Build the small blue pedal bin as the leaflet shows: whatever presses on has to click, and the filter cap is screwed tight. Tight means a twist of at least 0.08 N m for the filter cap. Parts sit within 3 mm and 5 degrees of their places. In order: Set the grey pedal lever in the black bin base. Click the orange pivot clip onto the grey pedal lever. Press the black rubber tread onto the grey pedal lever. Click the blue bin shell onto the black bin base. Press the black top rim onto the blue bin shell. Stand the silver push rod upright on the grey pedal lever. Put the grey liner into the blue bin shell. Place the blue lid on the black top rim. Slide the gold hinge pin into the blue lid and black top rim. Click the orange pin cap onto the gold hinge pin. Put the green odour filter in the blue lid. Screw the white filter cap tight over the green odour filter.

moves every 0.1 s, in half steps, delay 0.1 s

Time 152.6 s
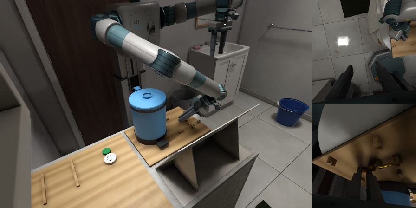C534 R527658443430571509488500401013e506561419 L582579490500600499416499446060e621516565

R497392500
R494352501
R494326501
R496310502
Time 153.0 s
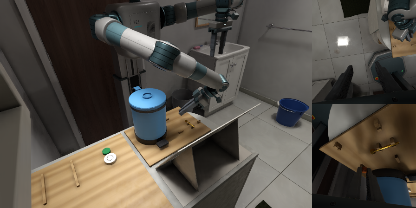C534 R527642443431572508488499401013e505552415 L582579490500600499416499446060e621516565

R492306501504502498500e474368465 Le501504498
R479304501508502493500
R454324498519502482500e415364433
R418358493529502469500e358380402
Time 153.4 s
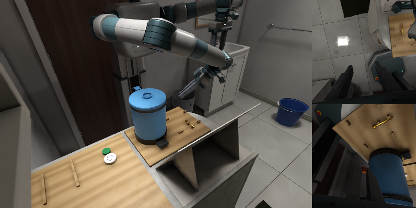C534 R526613443433573510487501401013e501531408 L582579490500600499416499446060e621516565

R391392488538502456500
R374422487543502447500
R370442489546502442500
R372460491546502439500
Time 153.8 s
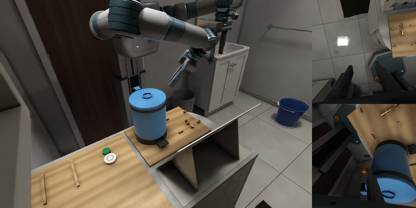C534 R511597441451584524490522403013e476514392 L582579490500600499416499446060e621516565

R377474490546502439500
R380484487543502440500
R381490485540500440500
R381494485539500439500e220568518
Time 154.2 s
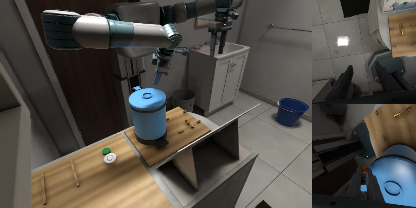C534 R494593439475587542499543410013e434518379 L582579490500600499416499446060e621516566

R381498485539502439500
R380502487538502436500
R380504487538502436500
R381514488538502433500
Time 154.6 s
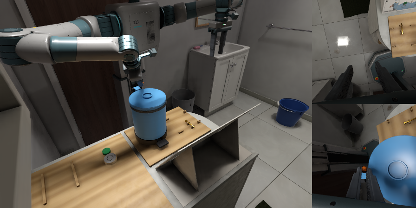C534 R474592436507578562518560422013e391529384 L582579490500600499416499446060e621516566

R385528486536504432500
R413546492529504442500
R452562501520504460500
R487558508
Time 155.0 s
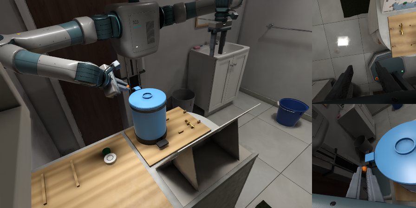C534 R459596435529560574536565433013e358536402 L582579490500600499416500446060e621516565

hold
hold
R501506506498500499500
hold
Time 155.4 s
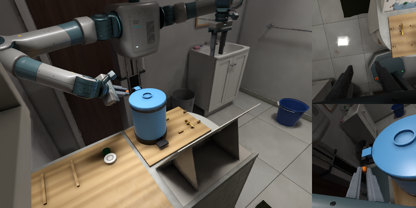C534 R458603435535554577541565436013e356538403 L582579489500600499416500446060e621516565

hold
L497498500500496500462
L488498486500474500500
L473500469500446500500
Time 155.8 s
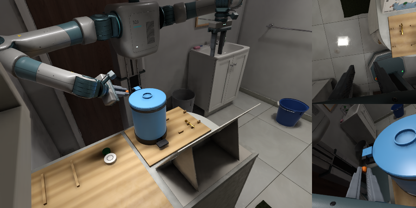C534 R457603435535554576541564435013e356538404 L582579490500600499416500446051e621516565

L455516453500414500500e494486425
L440536440500392500500e493494407
L432558434500378500500e490502394
R499498502 L428572430499370502500e484516385
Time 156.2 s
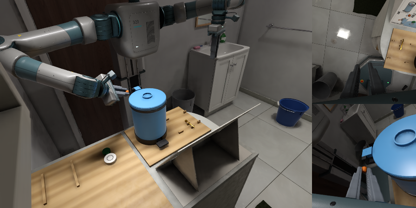C534 R457603435535554576541564435013e356538404 L575582482501600500447500415022e621514556

L429582428499368502500e479522381
L430590427499366502500e477534382
L432596428499366502500e473544384
L432602434499366502500e469556389
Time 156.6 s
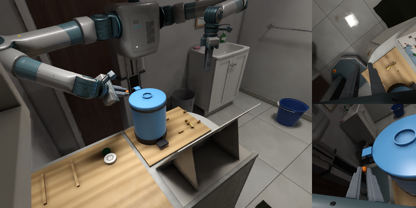C534 R457603435535554576541564435013e356538404 L564594471500600501514501401022e618517538

L432604438497368500500e469558399
L432604444497368500500
L432602441498368499500
L428600436497368500500
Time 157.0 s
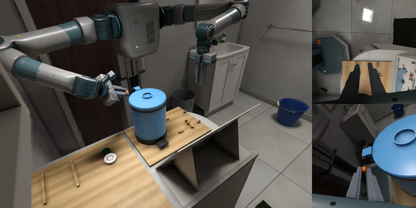C534 R457603435535554576541564436013e356538404 L555608462500600501569501427022e613525521

R500498503 L427602427498368499500
L427606424498370499500
L433608426498374499500e437594417
L439606431497380500500e436590426
